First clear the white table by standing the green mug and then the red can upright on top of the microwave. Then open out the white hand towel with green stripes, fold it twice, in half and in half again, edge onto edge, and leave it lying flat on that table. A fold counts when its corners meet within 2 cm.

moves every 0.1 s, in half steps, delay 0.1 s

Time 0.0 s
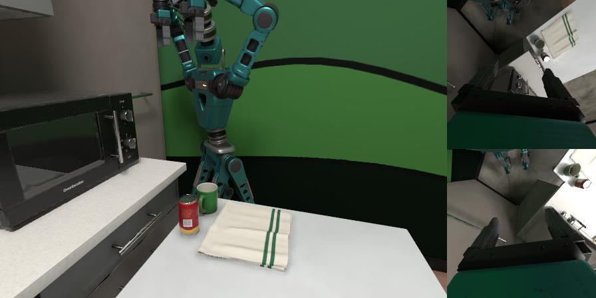C518 R438479544500600500545500411094e439450613 L477479500500600500544500410094e541460495

hold
L503516490500498500500e504512481
L509542474499492502500e514532456
L514564456496488502500
L519578447496486502500
L520584445496484502500e539554466
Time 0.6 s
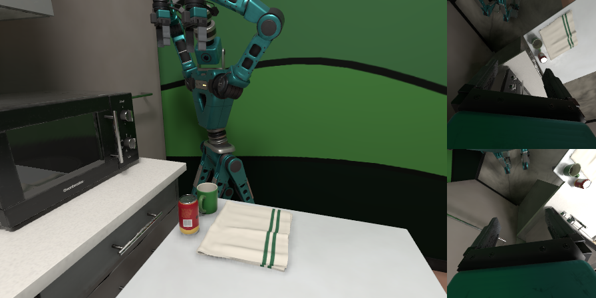C518 R438479544500600500545500411094e439450613 L479490493499600498550498414094e544466488

L518586444496484502500e538558468
L518586444495484504500e535560471
L518586444495484504500e538552485
L519586447496484502500e537548493
L519588450496484502500e533554489
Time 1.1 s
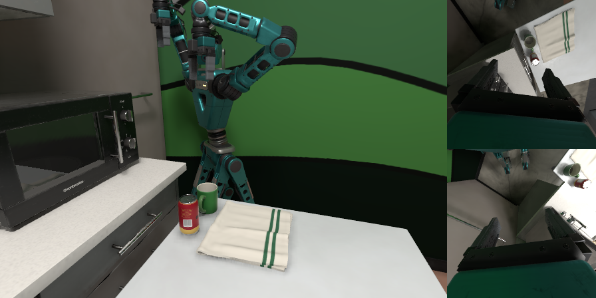C518 R438479544500600500545500411094e439451613 L485516476497600494564497424094e556484479

L518590451495482504500e530556489
L516592455495482504500e527544500
L514596461496482502500e525526510
L512598467496482502500
L511598471495484504500
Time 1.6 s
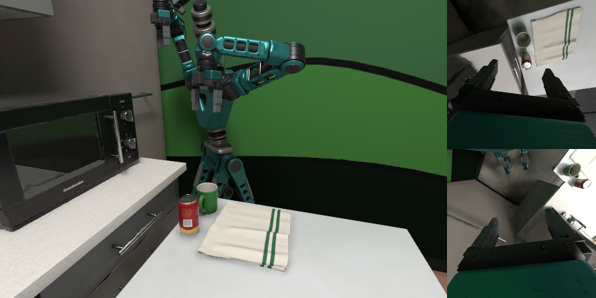C518 R438479544500600500545500411094e439450613 L488543464495599490576497435094e564495480

L508600476495484504500
L506602485495484504500
L503604492495484504500
L502602497496482505500
L500604500496482505500
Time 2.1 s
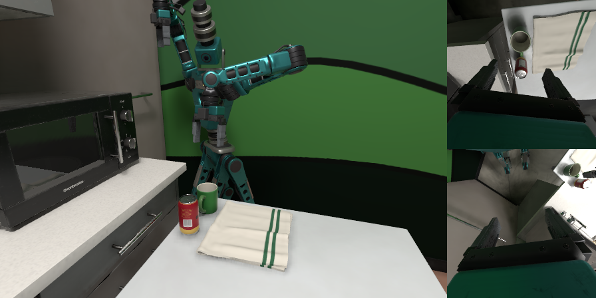C518 R438479544500600500545500411094e439450613 L489569461493599486584498446094e564496479

L498604503495484504500
L498602506495484504500
L499586504498486503500
L499566502498490503500
L500540500
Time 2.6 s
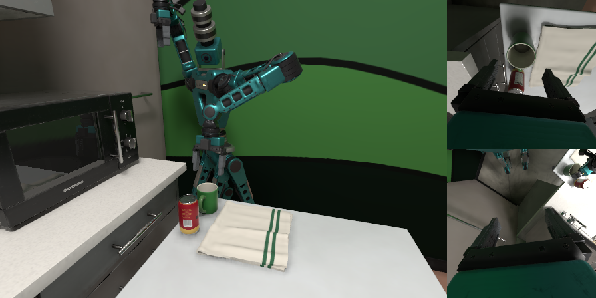C518 R438479544500600500545500411094e439450613 L488597462492598481591500459094e555503468

L502514501499498502500
L500502500
hold
hold
hold
L497526493
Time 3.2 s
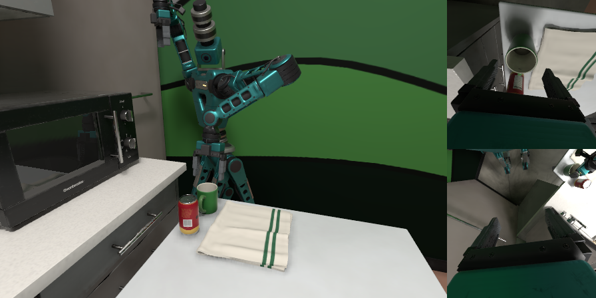C518 R438479544500600500545500411094e439450613 L489599462491598481592500460094e554504468

L497552488
L497564488
L495564489
L497560493
L500556497
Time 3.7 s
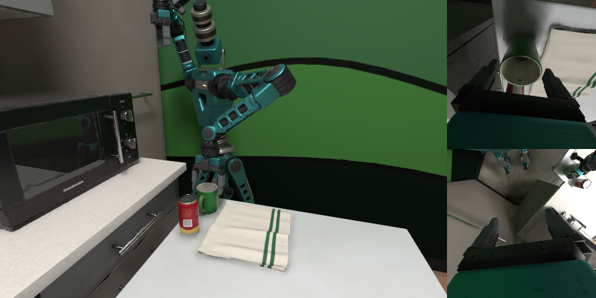C518 R438479544500600500545500411094e439450613 L487613459491598481592500460094e550512463

L500548497
L498540499
L498522499
L500508500
hold
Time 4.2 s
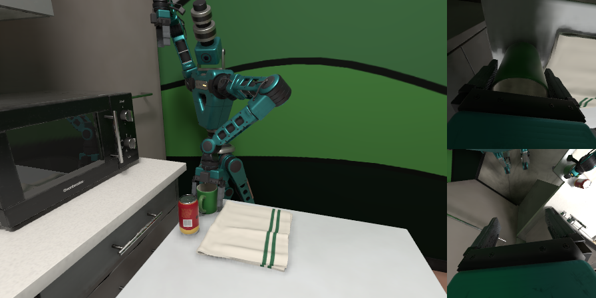C518 R438479544500600500545500411094e439450613 L487623458491598481592500460094e546520460

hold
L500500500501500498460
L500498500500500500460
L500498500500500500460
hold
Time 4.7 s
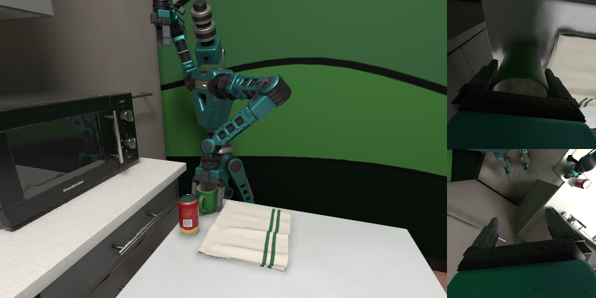C518 R438479544500600500545500411094e439450613 L487623459492598481592500460085e546520460

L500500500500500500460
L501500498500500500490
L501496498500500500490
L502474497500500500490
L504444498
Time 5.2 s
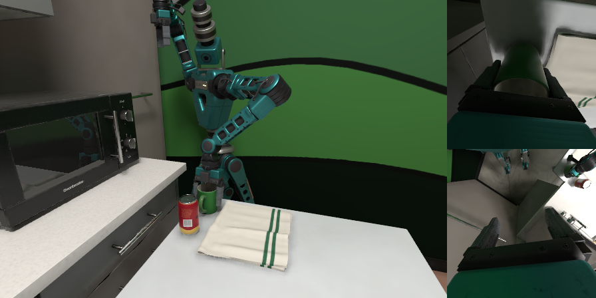C518 R438479544500600500545500411094e439450613 L488623458492598481592500460083e546520460

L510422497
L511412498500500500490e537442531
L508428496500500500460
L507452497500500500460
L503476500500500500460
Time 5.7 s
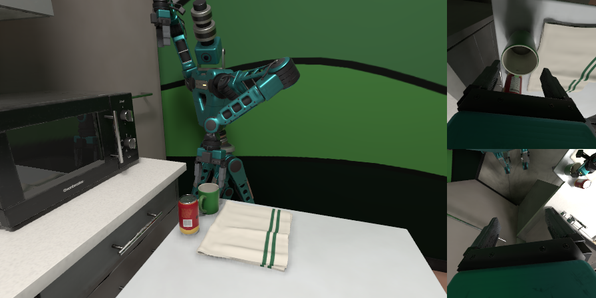C518 R438479544500600500545500411094e439450613 L490603458492598481592500460085e553506466

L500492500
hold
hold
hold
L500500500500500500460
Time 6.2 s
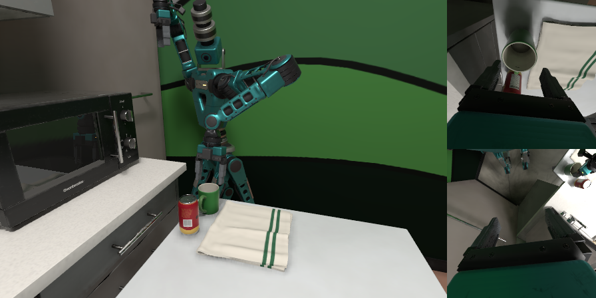C518 R438479544500600500545500411094e439450613 L490601458492598481592500460078e555504468

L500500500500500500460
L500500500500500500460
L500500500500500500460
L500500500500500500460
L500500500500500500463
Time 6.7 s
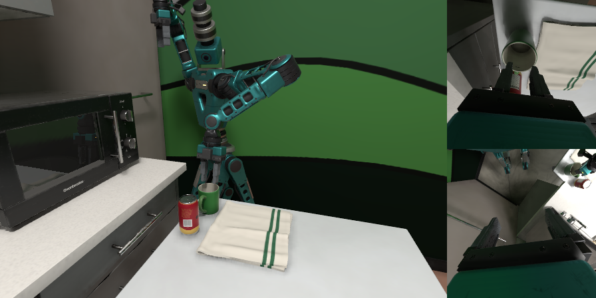C518 R438479544500600500545500411094e439450613 L490601458492598481592500460033e555504468

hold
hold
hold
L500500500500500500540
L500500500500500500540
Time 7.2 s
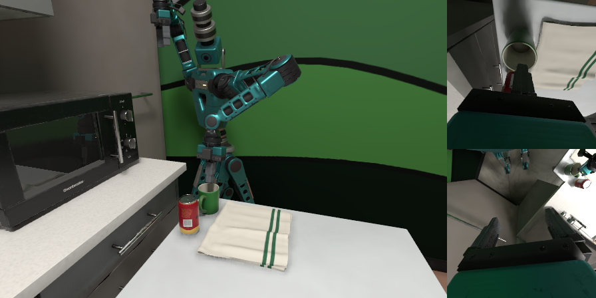C518 R438479544500600500545500411094e439450613 L490601458492598481592500460000e555504468

L500500500500500500540
L500500500500500500540
L500500500500500500540
L500500500500500500540
L500500500500500500540
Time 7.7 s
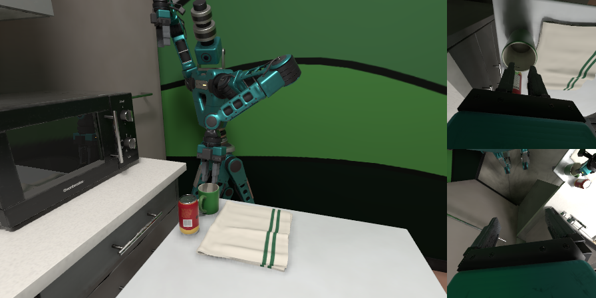C518 R438479544500600500545500411094e439450613 L490601458492598481592500460039e555504468

L500500500500500500540
L500500500500500500540
L500500500500500500537
hold
hold
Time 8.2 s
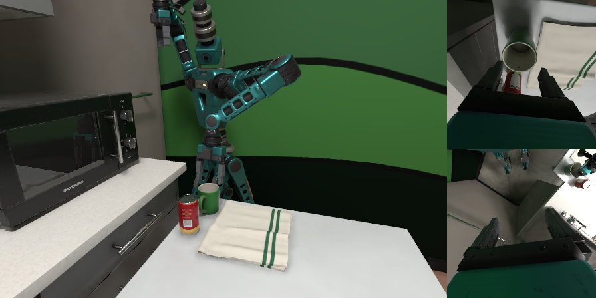C518 R438479544500600500545500411094e439450613 L490601458492598481592500460084e555504468

hold
hold
L500502500
L498520503
L495546506
L495558506
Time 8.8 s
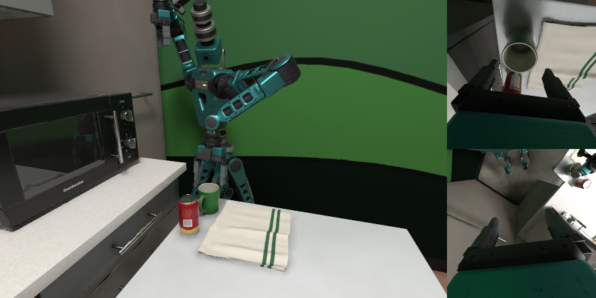C518 R438479544500600500545500411094e439450613 L490604458492598481592500460094e553507465

L496560505
L497558500
L498554499
L498548499
L501542498
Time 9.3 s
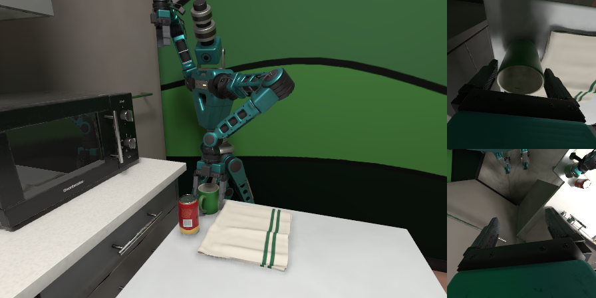C518 R438479544500600500545500411094e439450613 L489619458492598481592500460094e548516461

L500526500
hold
hold
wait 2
L498500499500500500460
L498500499500500500460
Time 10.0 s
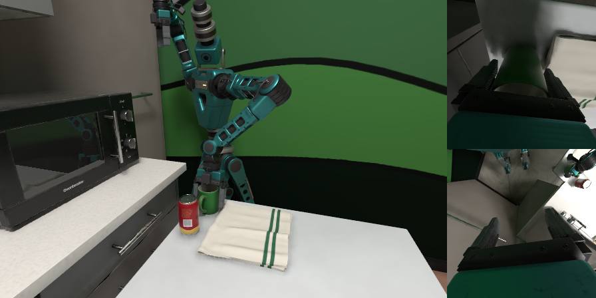C518 R438479544500600500545500411094e439450613 L489625458492598481592500460094e546520460

L500500500500500500460
L500500500500500500460
L502500501500500500490
L500500500500500500490
L500500500500500500490
hold
L500496500
L500486500
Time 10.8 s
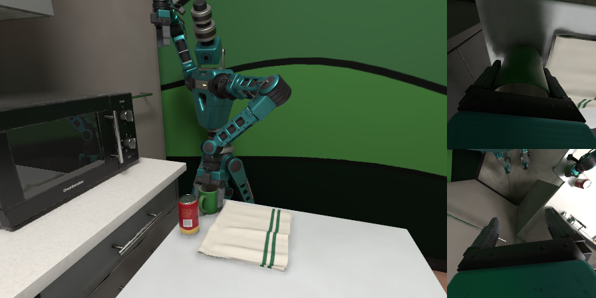C518 R438479544500600500545500411094e439450613 L489625458492598481592500460082e546520460

L500478500
L500476500
L498474499
L498474499
L500478500
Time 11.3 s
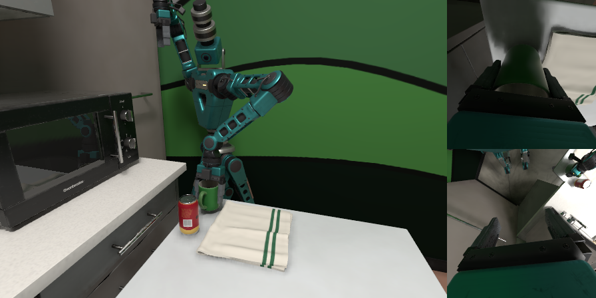C518 R438479544500600500545500411094e439450613 L489620458492598481592500460082e547516461

hold
hold
hold
L503468500
L506436499
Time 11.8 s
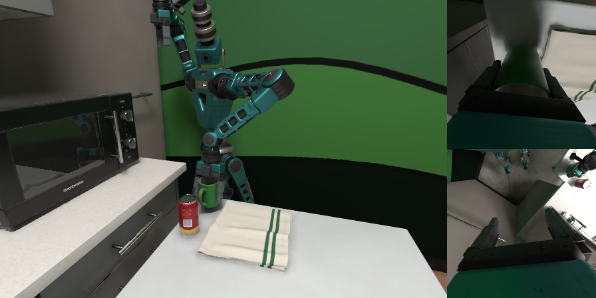C518 R438479544500600500545500411094e439450613 L489617458492598481592500460082e549513462

L503418500
L496412499500502500500e532456531
L482406502500504500500
L469400505500508500500
L461400509500510500500
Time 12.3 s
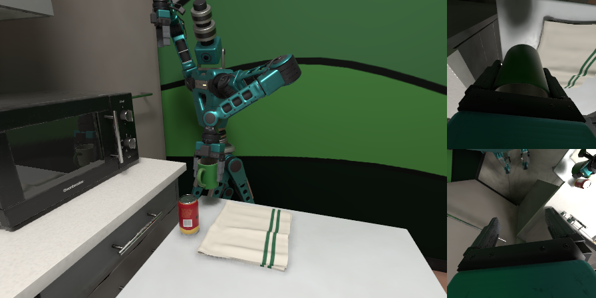C518 R438479544500600500545500411094e439450613 L488595458491598481591500459082e555503469

L457400508500510500500
L457402508500508500500
L457402508500508500500
L457400508500510500500
L454400509500510500500e457560457
